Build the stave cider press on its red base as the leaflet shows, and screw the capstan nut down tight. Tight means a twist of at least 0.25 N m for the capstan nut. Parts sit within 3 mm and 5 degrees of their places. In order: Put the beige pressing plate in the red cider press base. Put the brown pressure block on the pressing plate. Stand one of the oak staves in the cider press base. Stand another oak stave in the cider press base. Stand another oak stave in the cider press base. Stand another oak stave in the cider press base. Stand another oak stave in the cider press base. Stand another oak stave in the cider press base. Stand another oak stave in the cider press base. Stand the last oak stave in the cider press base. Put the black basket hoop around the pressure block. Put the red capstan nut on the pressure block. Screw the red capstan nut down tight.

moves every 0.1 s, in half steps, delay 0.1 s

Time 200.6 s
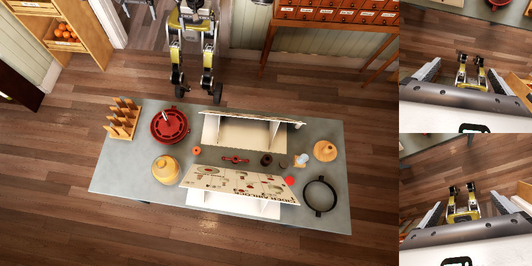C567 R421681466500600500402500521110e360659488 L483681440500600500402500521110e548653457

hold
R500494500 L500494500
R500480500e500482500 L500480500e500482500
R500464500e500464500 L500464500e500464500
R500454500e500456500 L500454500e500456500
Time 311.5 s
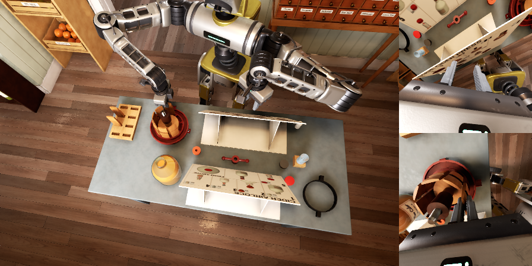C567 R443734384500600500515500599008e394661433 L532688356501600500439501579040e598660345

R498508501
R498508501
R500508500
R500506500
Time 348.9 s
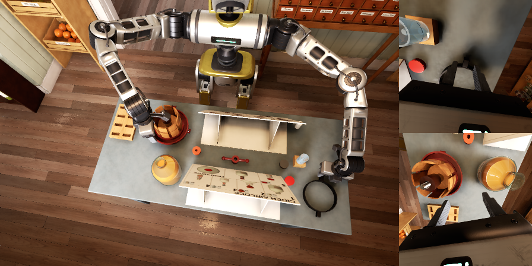C567 R435713340501600500519500402076e402646403 L618760302500600500596500473037e618675367

L500502500
hold
hold
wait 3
L500512500
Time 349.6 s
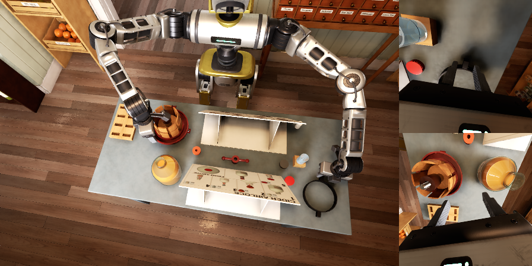C567 R435713340501600500519500402076e402646403 L618761302500600500596500473037e617676367

L500524500
L500528497502500499500
L500526497
L502526499
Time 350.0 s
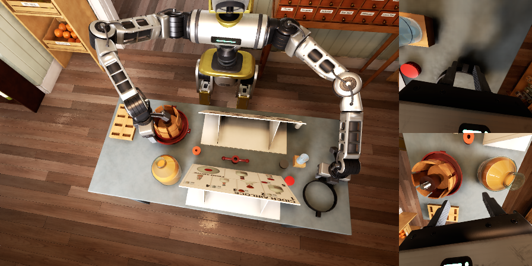C567 R435713340501600500519500402076e402646403 L618766301500600501596500473037e616679366

L502524499
L502514499
hold
hold
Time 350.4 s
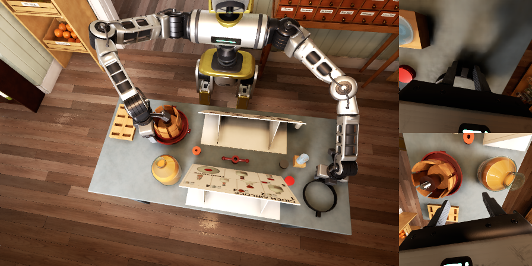C567 R435713340501600500519500402076e402646403 L618770301500600501596500473037e614682365

L500500500499500498463
hold
L500500500500500500500
hold
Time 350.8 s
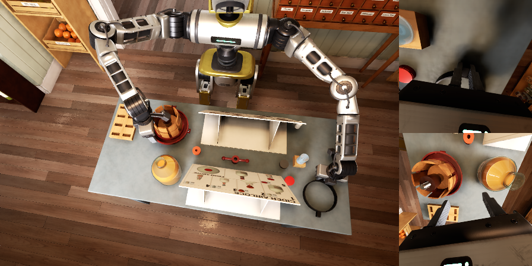C567 R435713340501600500519500402076e402646403 L618770301501600500596499473015e614682365

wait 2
L500492500
L500486500
L499476498
L500468500
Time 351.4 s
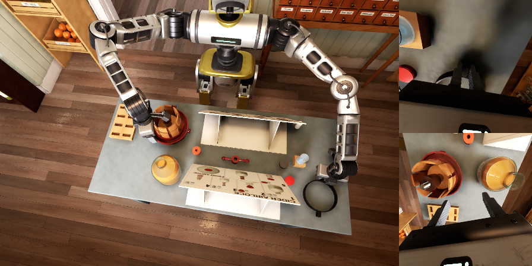C567 R435713340501600500519500402076e402646403 L618769301501600501596499473015e614681365

L499462498
L499464498
L499470498
L499476498
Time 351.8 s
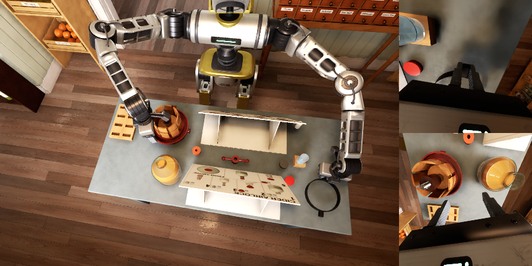C567 R435713340501600500519500402076e402646403 L618762301501600501596499473015e616677366

L499482498
L500486497
L500492500
L500496500
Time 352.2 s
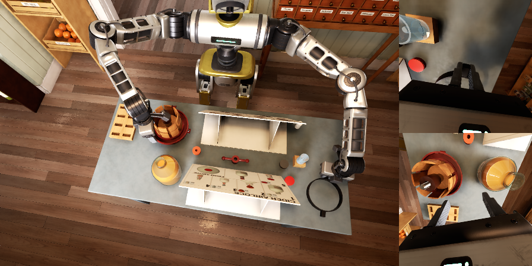C567 R435713340501600500519500402076e402646403 L618758301501600501596499473015e617675367

hold
hold
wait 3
L499484498
L499468498
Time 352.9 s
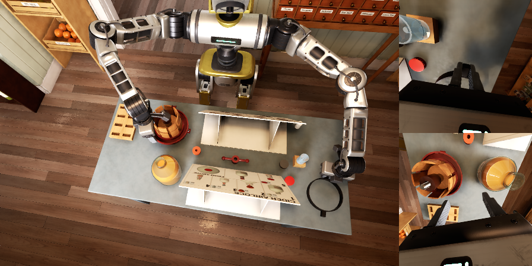C567 R435713340501600500519500402076e402646403 L618758301501600501596499473015e617675367

L500452497496500501500
L502440499
L502428499498500501500e510466510
L502422499e506462508
